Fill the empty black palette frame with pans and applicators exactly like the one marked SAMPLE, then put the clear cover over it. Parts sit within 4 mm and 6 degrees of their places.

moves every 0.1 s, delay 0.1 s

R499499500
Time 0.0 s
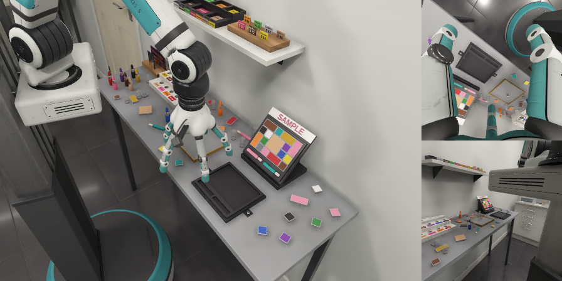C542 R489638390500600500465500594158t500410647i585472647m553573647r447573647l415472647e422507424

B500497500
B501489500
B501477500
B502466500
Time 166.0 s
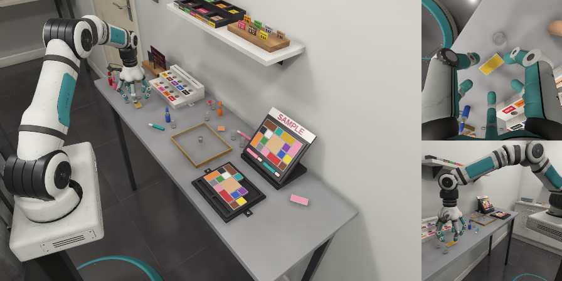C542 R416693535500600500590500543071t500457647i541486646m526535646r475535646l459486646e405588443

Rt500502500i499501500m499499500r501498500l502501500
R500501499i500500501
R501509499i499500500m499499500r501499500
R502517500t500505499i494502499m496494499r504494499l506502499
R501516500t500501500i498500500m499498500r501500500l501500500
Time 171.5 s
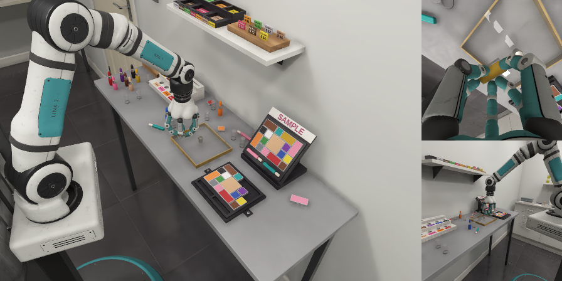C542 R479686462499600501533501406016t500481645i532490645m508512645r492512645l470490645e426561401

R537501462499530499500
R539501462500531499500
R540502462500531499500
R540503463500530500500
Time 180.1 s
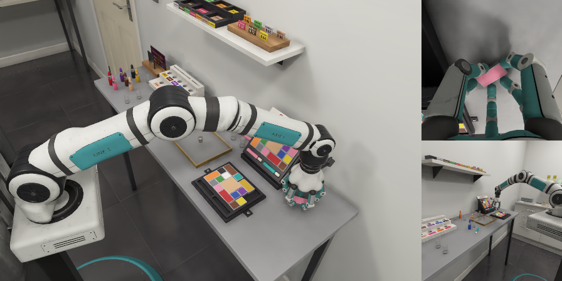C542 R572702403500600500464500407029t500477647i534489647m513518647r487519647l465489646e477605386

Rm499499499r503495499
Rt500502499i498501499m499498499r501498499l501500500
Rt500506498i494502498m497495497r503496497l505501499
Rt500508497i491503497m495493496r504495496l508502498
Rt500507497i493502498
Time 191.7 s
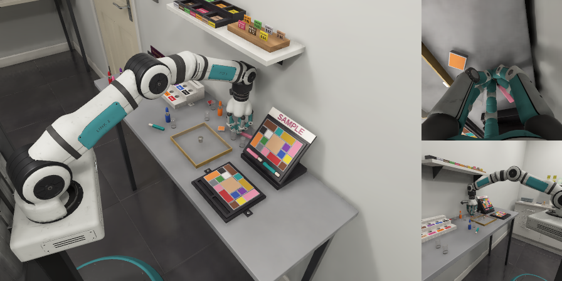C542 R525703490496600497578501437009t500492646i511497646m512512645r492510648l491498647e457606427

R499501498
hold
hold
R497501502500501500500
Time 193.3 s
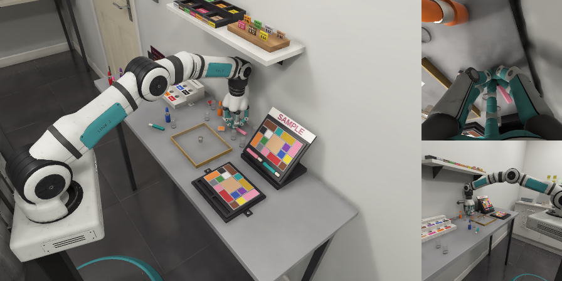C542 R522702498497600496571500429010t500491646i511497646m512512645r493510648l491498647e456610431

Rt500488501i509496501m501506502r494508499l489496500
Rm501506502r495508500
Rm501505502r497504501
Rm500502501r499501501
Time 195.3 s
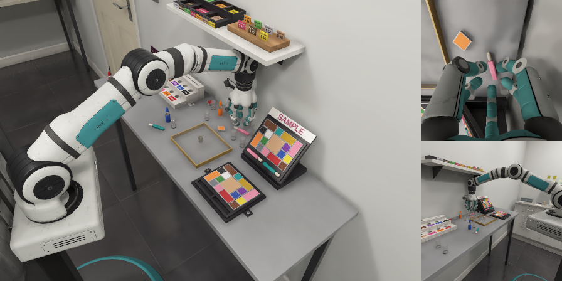C542 R531691490500600500598500478037t500474647i525492647m516521647r485521647l475492647e457602424

R506506493
R502505497500499500500
hold
hold
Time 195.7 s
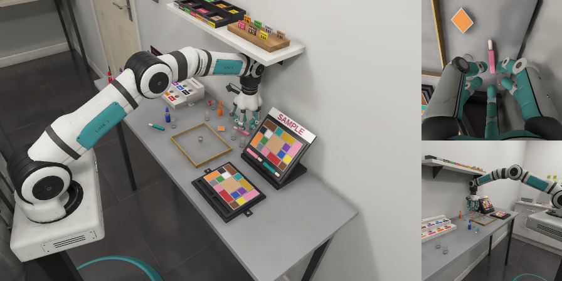C542 R534693488500600500599500486037t500474647i525492647m516521647r485521647l475492647e458603423

R495499501500502500500
R491500504500505500500
R489501508501507500500
R489502511502508501500
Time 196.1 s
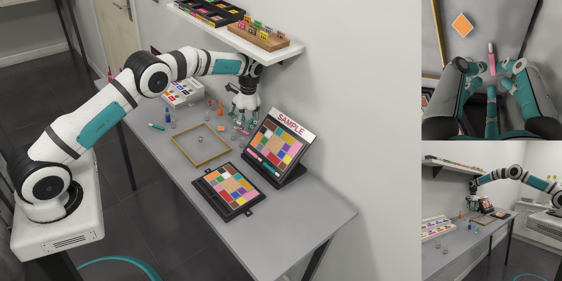C542 R531693489500600500598500481037t500474647i525492647m516521647r485521647l475492647e457602424

R490504513501508501500
R492504513501508501500
R494504510501506501500
R495504507501504500500
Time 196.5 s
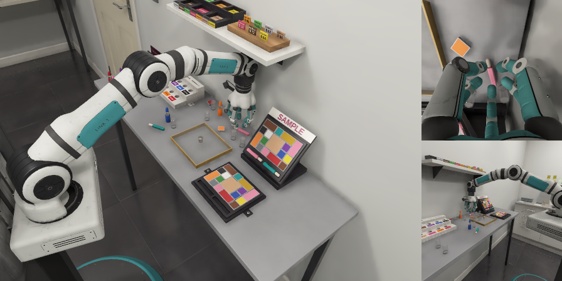C542 R527695495498600502595502469037t500474647i525492647m516521647r485521647l475492647e456605427

R497508503
R498511500500501500500
R499510499
R499507499
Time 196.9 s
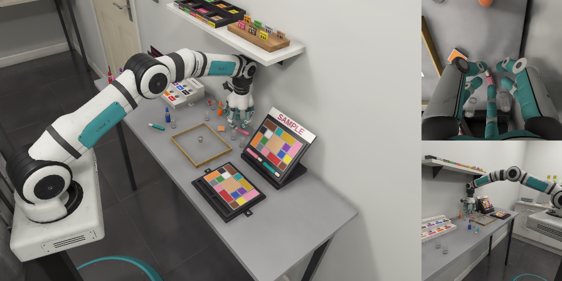C542 R526700497498600502594502467037t500474647i525492647m516521647r485521647l475492647e457607428

hold
R498501498
R497500496
R496499495
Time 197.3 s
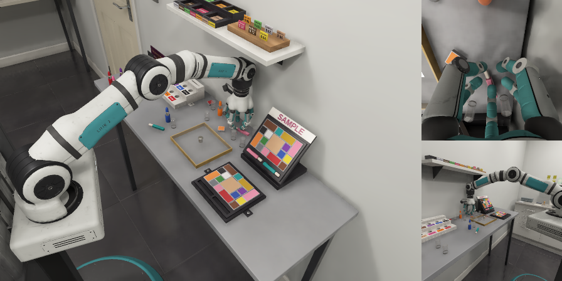C542 R526701497499600502594502467036t500474647i525492647m516521647r486521646l475492647e457607428

R496499494r498501501
R495499494
R495499494r497501501
R496499494
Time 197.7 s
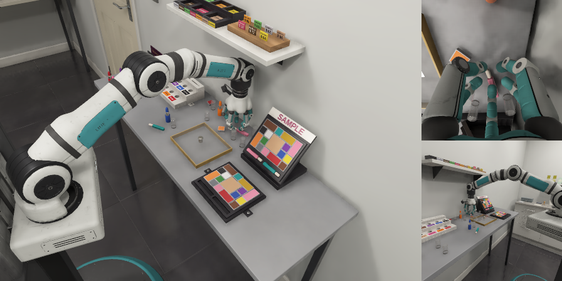C542 R525700495499600502594502467036t500474647i525492647m516521647r486521646l475492647e456603427

R496499495
R496499495r498502501
R496500496
hold
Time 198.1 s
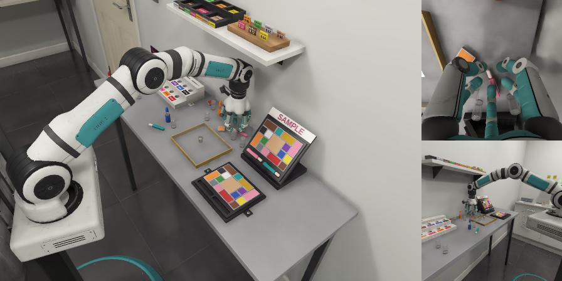C542 R523700493499600502594502467036t500474647i525492647m516521647r485521646l475492647e455601426

R499498498
R499495498
R499489498r498501501
R499484499r500499500
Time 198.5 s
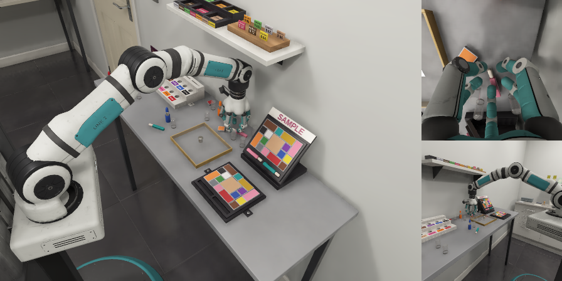C542 R523699493498600502594502467038t500474647i525492647m516521647r483522647l475492647e454599425

R501481497500498500500r501499500
R504480495500496500500
R508485492499494499500
R511492489498492498500
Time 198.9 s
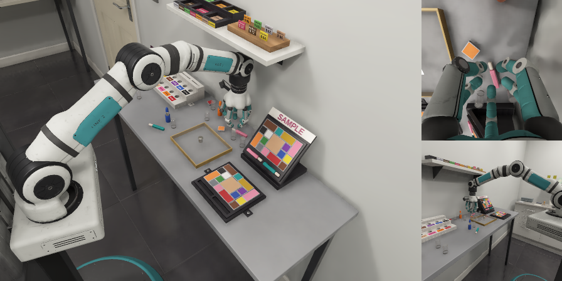C542 R524692492499600502596502471037t500474647i525492647m516521647r484521647l475492647e454597424

R513499488497490498500
R513503488497490498500
R510505489497492498500
R506505492498494498500
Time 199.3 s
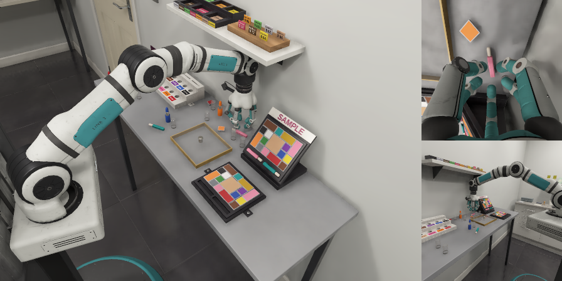C542 R530692487501600498599498484037t500474647i525492647m516521647r484521647l475492647e456599423

R502504495
R500501497500499500500
hold
hold
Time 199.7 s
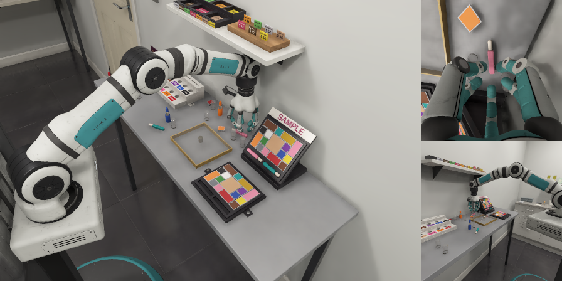C542 R531694485502600497599497489037t500474647i525492647m516521647r484521647l475492647e457600423

R501508497
R501516496
R501515497
R501508499
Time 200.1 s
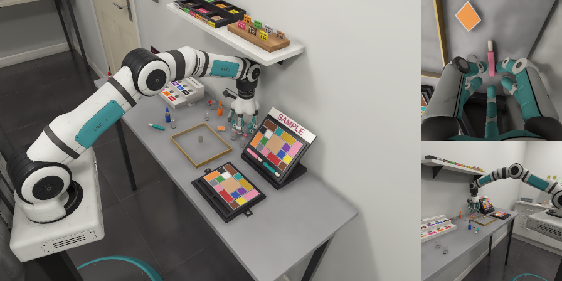C542 R532698485502600497599497489037t500474647i525492647m516521647r484521647l475492647e458602424

R500506499
R499506498
R498505498
hold
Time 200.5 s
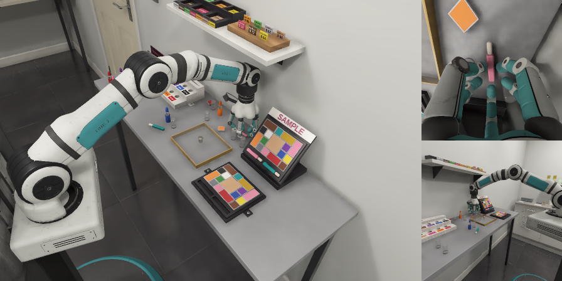C542 R532702485502600497599497489037t500474647i525492647m516521647r484521647l475492647e458603424

R499500499
Rt500502500i498501500m499498500r502498500l503501500
Rt500506500i495502500m497495500r504495500l506502500
R500499499
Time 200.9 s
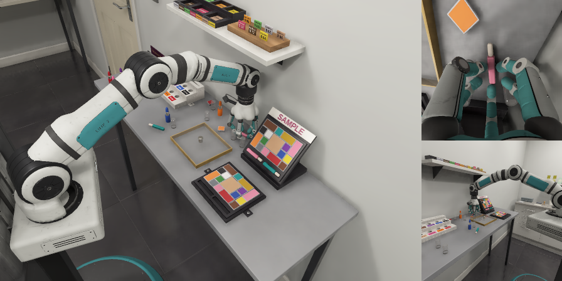C542 R532703485502600497599497489035t500475647i524492647m515521647r485521647l476493647e458603424

Rt500506500i494502500m496495500r504495500l506502500
Rt500501499i499500499m496495499r501499499l506502499
Rt500500499m496495499r501499499l506502499
R500499499m496495500l506502499
